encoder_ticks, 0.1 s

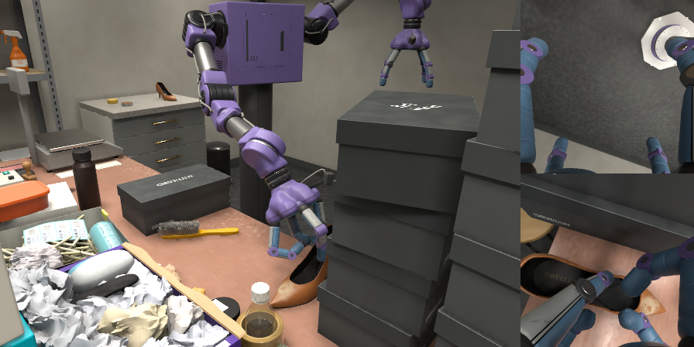R joints 50 8 36 44 -65 103, 884 -287 832, 55 24 -80, -6 -94 -33, 14, tips 0 0 179, 34 0 132, 0 34 132, -34 0 132. L joints -6 132 121 -76 76 -87, 444 406 1140, 0 0 -100, 0 -100 0, 195, tips 0 110 179, 110 0 179, 0 -110 179, -110 0 179. Camera 1465 -742 1297, -83 43 -35, 46 89 0
2616,2134,2458,2548,1314,3224,14,0,0,179,34,0,132,0,34,132,-34,0,132,1978,3551,3420,1181,2912,1063,195,0,110,179,110,0,179,0,-110,179,-110,0,179

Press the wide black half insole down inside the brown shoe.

2598,2138,2471,2570,1313,3292,14,0,0,179,34,0,133,0,34,133,-34,0,132,1978,3552,3420,1182,2912,1063,195,0,110,179,110,0,179,0,-110,179,-110,0,179
